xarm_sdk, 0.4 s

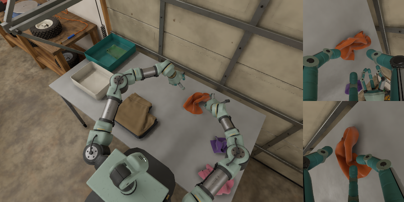R 766 -72 961, 61 32 -73, -64 -34 -69, 41, tips 0 -54 147, 13 7 146, -13 7 147. L 725 152 1058, 46 -27 -85, 88 1 48, 59, tips 0 38 147, 32 -18 147, -33 -19 147. Base. Camera 3 -133 1959, 45 33 -83, 59 -81 0
right.set_servo_cartesian([766.0, -71.7, 961.1, -136.7, -0.1, -62.2])
right.set_gripper_position(242)
right.move_thumb(0.0, -54.2, 146.6)
right.move_index(13.5, 7.4, 146.3)
right.move_middle(-13.3, 7.4, 146.6)
left.set_servo_cartesian([724.8, 151.9, 1058.2, 150.5, 13.9, 83.2])
left.set_gripper_position(353)
left.move_thumb(0.0, 37.6, 146.6)
left.move_index(32.4, -18.5, 146.7)
left.move_middle(-32.7, -18.7, 146.6)
base.move(0.0, 0.0, 0.0)

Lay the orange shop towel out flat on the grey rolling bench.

right.set_servo_cartesian([758.1, -83.1, 918.8, -135.9, 0.0, -47.1])
right.set_gripper_position(243)
right.move_thumb(0.0, -54.5, 146.2)
right.move_index(14.3, 8.4, 146.8)
right.move_middle(-14.3, 8.4, 146.6)
left.set_servo_cartesian([663.9, 179.0, 1058.7, 159.5, 23.1, 86.0])
left.set_gripper_position(352)
left.move_thumb(0.0, 37.4, 146.5)
left.move_index(32.2, -18.9, 146.4)
base.move(0.0, -0.2, 0.0)
